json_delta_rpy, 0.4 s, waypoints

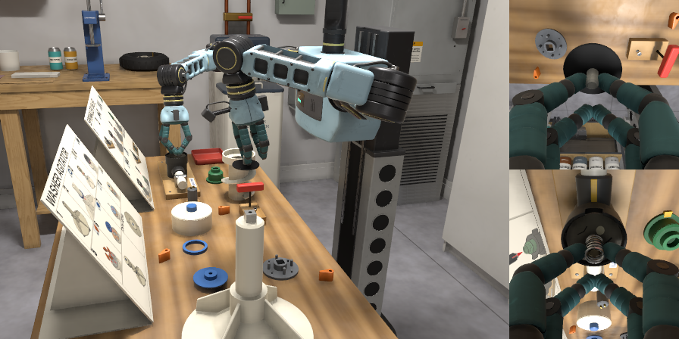R 494 -102 107, 0 21 -98, -100 -1 0, 14, tips 18 -14 130, 19 16 131, -19 6 130, -19 -5 131. L 372 319 230, -21 0 -98, 0 -100 0, 7, tips 19 10 130, 19 -14 131, -19 -7 130, -19 4 130. Base. Camera 636 1230 568, -26 -89 -37, -96 27 2

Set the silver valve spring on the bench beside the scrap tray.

{"right": {"position": {"x": -0.2, "y": 0.0, "z": 17.7}, "grip": 0.00, "thumb": {"thumb_x": 0.0, "thumb_y": 8.2, "thumb_z": -2.8}, "index": {"index_x": 0.0, "index_y": -14.2, "index_z": -5.3}, "middle": {"middle_x": 0.0, "middle_y": -12.8, "middle_z": -6.3}, "ring": {"ring_x": 0.0, "ring_y": 12.6, "ring_z": -6.3}}, "left": {"position": {"x": 0.0, "y": 0.0, "z": 0.1}, "grip": 0.00, "thumb": {"thumb_x": 0.0, "thumb_y": -5.2, "thumb_z": -2.1}, "index": {"index_x": 0.0, "index_y": 9.7, "index_z": -3.8}, "middle": {"middle_x": 0.0, "middle_y": 8.8, "middle_z": -4.2}, "ring": {"ring_x": 0.0, "ring_y": -8.5, "ring_z": -4.3}}, "base": {"forward": 0.0, "left": 0.1, "turn_left": 0.0}}
